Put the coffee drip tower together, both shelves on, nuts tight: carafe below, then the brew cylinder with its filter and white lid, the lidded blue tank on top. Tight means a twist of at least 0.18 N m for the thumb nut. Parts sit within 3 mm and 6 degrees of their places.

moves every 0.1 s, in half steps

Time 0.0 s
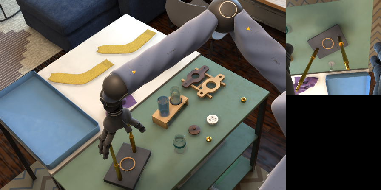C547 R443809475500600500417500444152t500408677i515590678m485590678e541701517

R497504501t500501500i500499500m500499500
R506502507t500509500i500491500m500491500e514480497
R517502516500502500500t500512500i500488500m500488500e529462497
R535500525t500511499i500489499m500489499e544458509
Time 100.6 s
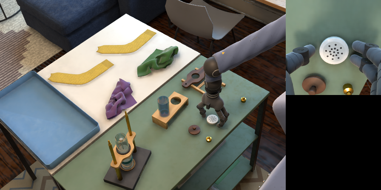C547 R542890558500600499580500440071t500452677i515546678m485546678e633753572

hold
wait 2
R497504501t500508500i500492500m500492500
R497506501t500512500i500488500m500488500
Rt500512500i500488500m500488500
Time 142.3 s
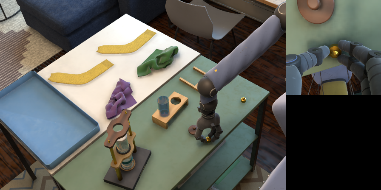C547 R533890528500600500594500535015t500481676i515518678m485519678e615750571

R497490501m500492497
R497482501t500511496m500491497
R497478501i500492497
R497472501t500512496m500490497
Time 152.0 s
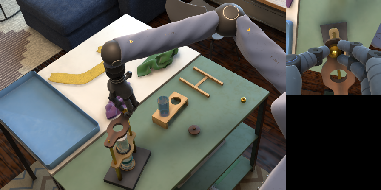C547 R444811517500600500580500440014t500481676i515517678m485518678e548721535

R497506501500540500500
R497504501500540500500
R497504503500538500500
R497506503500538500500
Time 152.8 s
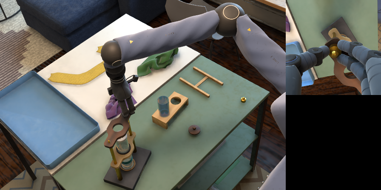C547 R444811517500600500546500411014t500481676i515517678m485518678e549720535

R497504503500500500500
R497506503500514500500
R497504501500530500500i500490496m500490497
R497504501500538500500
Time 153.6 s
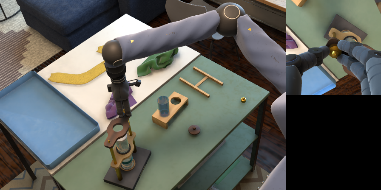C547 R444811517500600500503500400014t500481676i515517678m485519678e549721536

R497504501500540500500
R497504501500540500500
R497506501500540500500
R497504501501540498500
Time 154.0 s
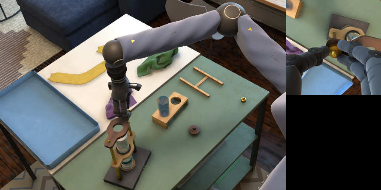C547 R444811517499600500473500404014t500481676i515517678m485519678e550721536

R497504501499540497500
R497506501500538500500
R497504501500538500500
R497504501500540500500
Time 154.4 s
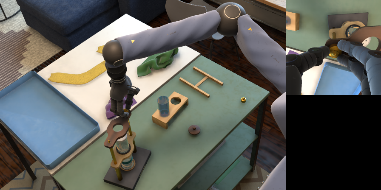C547 R445811517500600500446500416014t500481676i515517678m485519678e550721536

R497506501500540500500
R497504501500540500500
R497504503498540499500
R497504503498540499500
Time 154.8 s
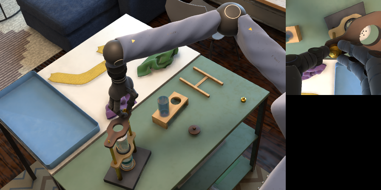C547 R445811517499600499423499436014t500481676i515518678m485519678e550721537

R497504501501538498500
R497506501501538498500
R497504501500540500500
R497504501500540500500
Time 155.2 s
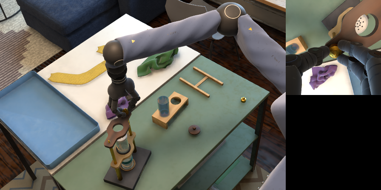C547 R445811517499600500408499462014t500481676i515518678m485519678e550721537

R497506503500540500500
R497504501500540500500
R497504501500540500500
R497504503501540498500
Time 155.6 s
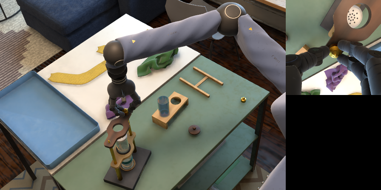C547 R445811517499600500400499491014t500481676i515518678m485519678e550721537

R497504503499538497500
R497506501500538500500
R497504501500540500500
R497504503500540500500
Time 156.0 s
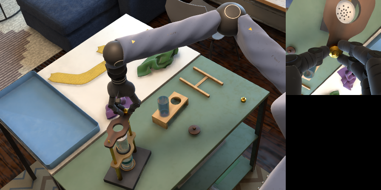C547 R445811516500600500402500520014t500481676i515518678m485519678e550721536

R497504503500540500500
R497504503500540500500
R497506503500540500500
R497504503500540500500
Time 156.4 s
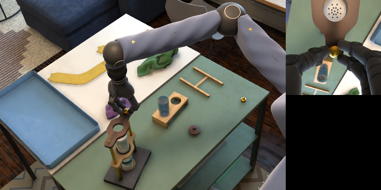C547 R445811516499600500413499548014t500481676i515518678m485519678e550721536

R497504503498538499500
R497504503498524499500
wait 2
R497504501
hold
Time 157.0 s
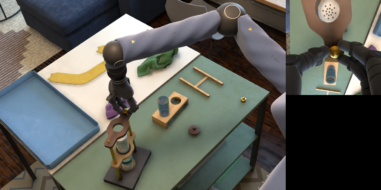C547 R445811516499600500420500561014t500481676i515518678m485519678e550721536

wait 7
Rt500507498i500494498m500495499
Rt500499500i500499500m500499500
Rt500498500i500502500m500501500
Rt500497500i500503500m500503500
Rt500497500i500504500m500504500
Rt500493500i500507500m500507500
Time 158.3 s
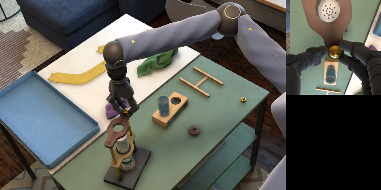C547 R445811516499600500420500560022t500477677i515522678m485522678e550721537

Ri500507500m500505500
Ri500504500
hold
hold
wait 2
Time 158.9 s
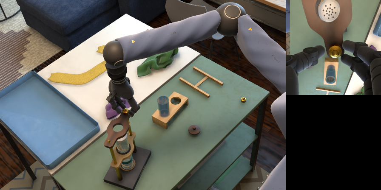C547 R445811516499600500420500560032t500472677i515527678m485526678e550721536

R497504503500460500500e510458487
R496504505500420500500
R499502504500406500500e514448482
R497506501500404500500
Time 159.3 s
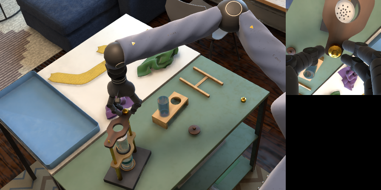C547 R445811517500600500400500509032t500472677i515527678m485526678e551714533

R497504503500402500500
R496504505500400500500
R494504504500400500500e510456480
R494504504500398500500
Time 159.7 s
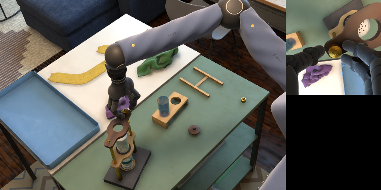C547 R445812517500600500421500438032t500472677i515527678m485526678e551708530

R495502502500398500500
R495504502500400500500e510456474
R495504502500400500500
R496504500500396500500
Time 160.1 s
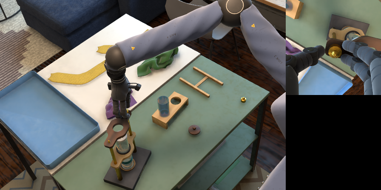C547 R444812517500600500486500401032t500472677i515527678m485527678e550701524

R493504501500394500500e509450467
R493502501500394500500
R494502500500394500500
R494504500499394502500e509452461
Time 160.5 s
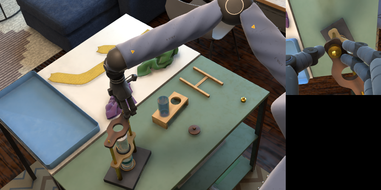C547 R444812517501600500562499421032t500472677i515527678m485527678e549693516

R494504500499394502500
R497502497500394500500
R496502499500396500500
R496504499500396500500e509454452
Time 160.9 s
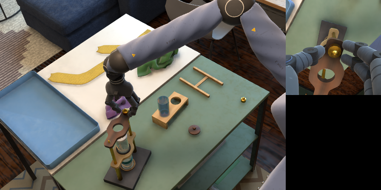C547 R443812516501600500599499489032t500472677i515527678m485527678e548686507

R496504499499394502500
R498504499499394502500
R498504499500394500500
R498502499500394500500e501458442
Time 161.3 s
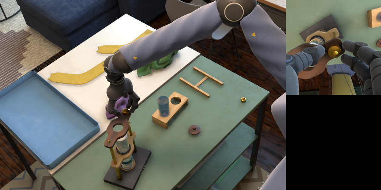C547 R444812516500600501577499564032t500472677i515527678m485527678e546679497

R498504499500394500500
R499502502500394500500
R502504501498396499500
R501504503498400499500e508476469
